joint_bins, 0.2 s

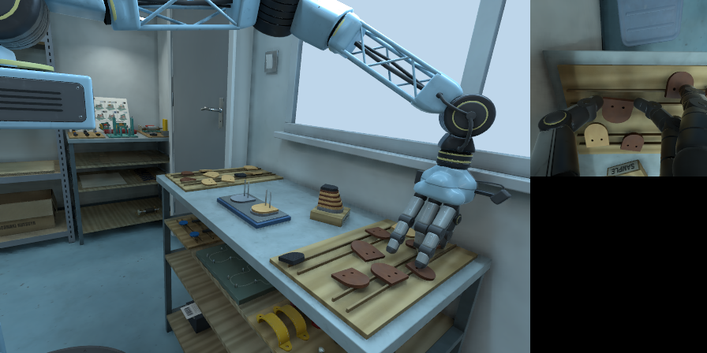R joints 4 76 -49 71 58 59 121, 775 -402 34, -1 0 -100, -100 3 1, 51, tips 0 -38 176, 30 106 171, 0 36 178, -30 107 171. Torso joints 554. Base. Camera 134 -631 307, 57 78 -25, 81 -58 7

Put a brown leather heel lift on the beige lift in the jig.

127 125 128 131 127 128 127 61 128 128 128 128 125 129 128 128 128 128 128 128 128 128 128 128
